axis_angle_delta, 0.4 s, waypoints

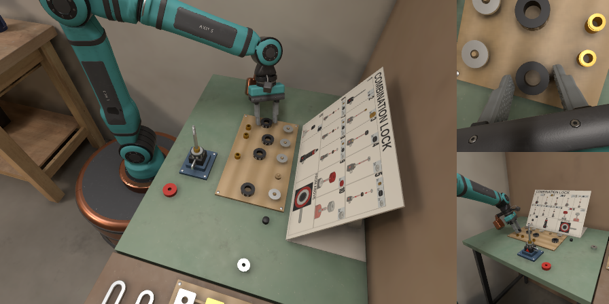R 578 -122 24, 4 -42 -91, -99 -11 0, 50. Camera 406 -769 655, 4 63 -78, 100 -6 0

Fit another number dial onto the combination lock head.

position: 0.0 0.0 0.3; rotation: -0.06 -0.52 -0.85 0.5; gripper: 3.2
